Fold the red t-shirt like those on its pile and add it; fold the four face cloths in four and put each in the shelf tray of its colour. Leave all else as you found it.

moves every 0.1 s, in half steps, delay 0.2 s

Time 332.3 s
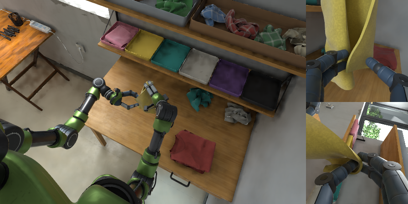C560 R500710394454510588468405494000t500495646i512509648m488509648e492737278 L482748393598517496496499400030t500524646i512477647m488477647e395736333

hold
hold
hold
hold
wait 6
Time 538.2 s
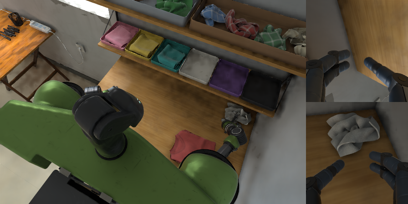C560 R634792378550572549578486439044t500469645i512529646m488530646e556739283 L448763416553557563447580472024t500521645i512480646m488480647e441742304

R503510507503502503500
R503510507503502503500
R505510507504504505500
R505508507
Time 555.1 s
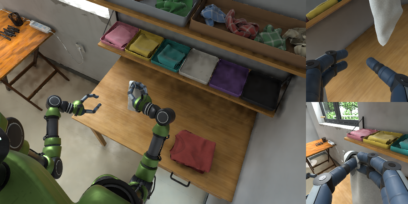C560 R483703387466517592594500535000t500493646i512509648m488506647e491739273 L423757397582522553536552423032t500525645i512476646m488476647e383743296

L536490499471508468500
L534490500471508468500
L535490502471508468500
L535490502471508468500
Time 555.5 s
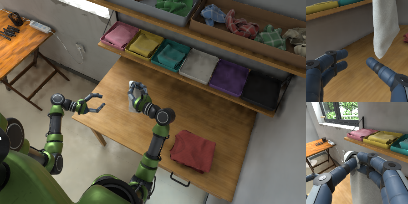C560 R483703387466517592594500535000t500493646i512509648m488506647e491739273 L429756397588516546540530413032t500525645i512476646m488476647e382743301

L530492501475506473500
L522492500481504479500
L513494499489502487500
hold
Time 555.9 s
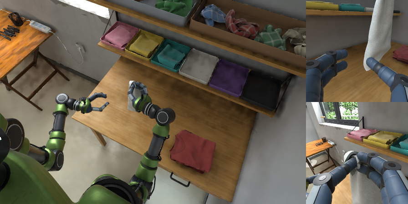C560 R483703387466517592594500535000t500493646i512509648m488506647e491739273 L436754398591507540539507408032t500525645i512476646m488476647e382743306

L501498497
hold
hold
hold
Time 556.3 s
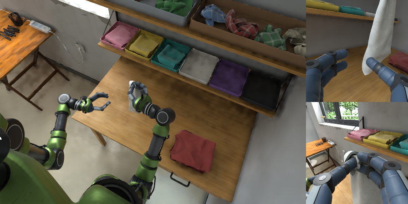C560 R483703387466517592594500535000t500493646i512509648m488506647e491739273 L437754398592504539539500408032t500525645i512476646m488476647e382743307

hold
hold
hold
hold
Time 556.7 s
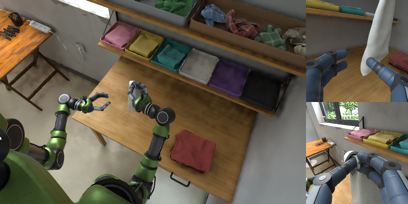C560 R483703387466517592594500535000t500493646i512509648m488506647e491739273 L437754398592504539539500408032t500525645i512476646m488476647e382743307

hold
hold
hold
hold
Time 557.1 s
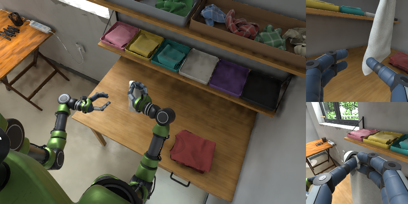C560 R483703387466517592594500535000t500493646i512509648m488506647e491739273 L437754398592504539539500408032t500525645i512476646m488476647e382743306

hold
hold
hold
hold
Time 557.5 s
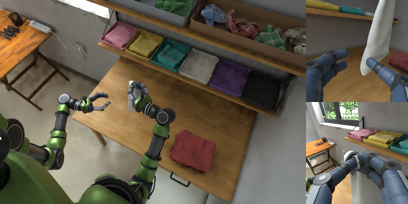C560 R483703387466517592594500535000t500493646i512509648m488506647e491739273 L437754398592504539539500408032t500525645i512476646m488476647e382743306

hold
hold
hold
hold
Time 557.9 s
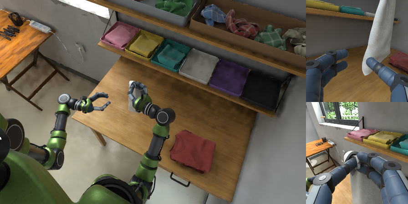C560 R483703387466517592594500535000t500493646i512509648m488506647e491739273 L437754398592504539539500408032t500525645i512476646m488476647e382743306

hold
hold
hold
hold
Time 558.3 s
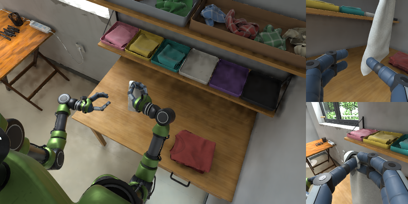C560 R483703387466517592594500535000t500493646i512509648m488506647e491739273 L437754398592504539539500408032t500525645i512476646m488476647e382743306

hold
hold
hold
R501496497501498502500 L502502495
R504492499499496503500 L506506493501502497500
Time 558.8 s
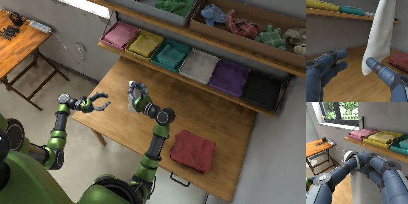C560 R483703387466517592594500535000t500493646i512509648m488506647e491739273 L437754398592504539539500408032t500525645i512476646m488476647e382743306

R509488501498492505500 L511510489500504496500
R511484502497488508500 L515512488502504495500
R513482501497488510500 L516514487502504495500
R513482499497486510500 L516514487502502495500
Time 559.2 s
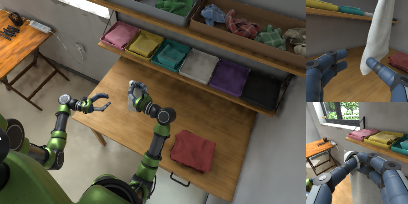C560 R484702387464517592593502537000t500493646i512509648m488506647e492738275 L438755397592502538538500407032t500525645i512476646m488476647e382743307

R513482499497486510500 L516514485502502495500
R513482501497486510500 L516514485502504493500
R514482503497488510500 L518514485502504493500
R513482501497488508500 L518514486502504493500
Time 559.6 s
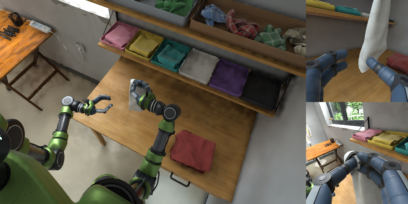C560 R486699387456516588590508544000t500493646i512509648m488506647e495737279 L441757395593499536536500407032t500525645i512476646m488476647e383743306

R513482501497486508500 L516514487502504495500
R513482499497486508500 L516514487504504494500
R513482501497486510500 L516514487504504494500
R513484501497488510500 L518514486502502495500
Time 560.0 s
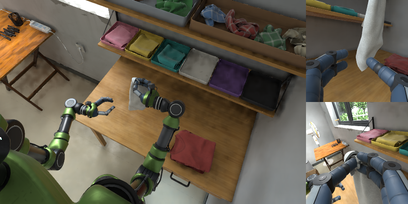C560 R488696388448516584585513550000t500493646i512509648m488506647e499734284 L444760393594495534534499406032t500525645i512476646m488476647e383743306

R513482501497488510500 L516514487502502495500
R513482501497488510500 L516514485502502495500
R513482501497486510500 L516514485502504493500
R513482501497486510500 L518516486502504493500
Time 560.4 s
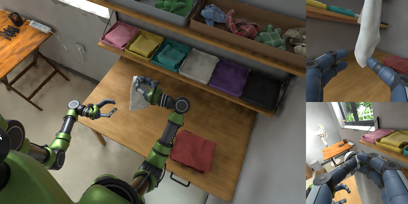C560 R490694389441514579580519556000t500493646i512509648m488506647e502732288 L447762391594491533533500405032t500525645i512476646m488476647e383743307

R513482501497486508500 L518516486502504495500
R513482501495488508500 L516516487502504495500
R511482502497488508500 L516514485502504495500
R511482502497488510500 L516514485502504495500
